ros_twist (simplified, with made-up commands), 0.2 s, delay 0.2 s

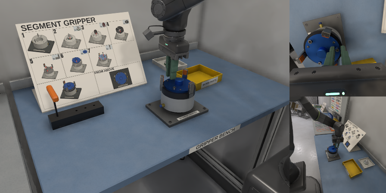R 515 107 119, 0 0 -100, 99 -14 0, 15. Base. Camera -38 579 459, 72 -48 -51, -55 -84 1

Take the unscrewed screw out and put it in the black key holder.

twist: {linear: {x: 0.003, y: -0.003, z: 0.002}, angular: {x: 0.00, y: 0.01, z: -2.00}}
gripper: {position: 0.015}
cmd_vel: {linear: {x: 0.000, y: 0.000}, angular: {z: 0.00}}
